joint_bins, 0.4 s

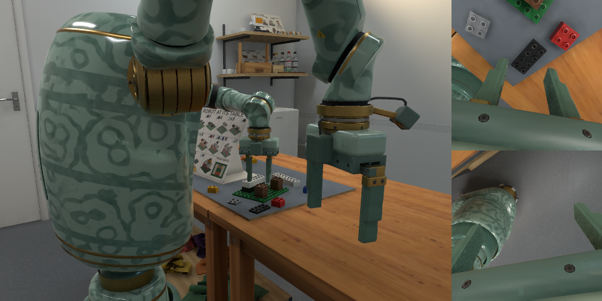R joints 13 137 -23 144 124 -50 46, 294 -373 205, 0 0 -100, 0 -100 0, 110. L joints 89 43 -93 126 -137 104 -74, 392 149 105, 0 0 -100, 82 -57 0, 45. Torso joints 256. Base. Camera 21 -745 386, 28 94 -20, 96 -29 -1

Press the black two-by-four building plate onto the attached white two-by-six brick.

128 128 128 128 128 128 128 255 128 119 113 124 126 114 88 105 128 128 128 128
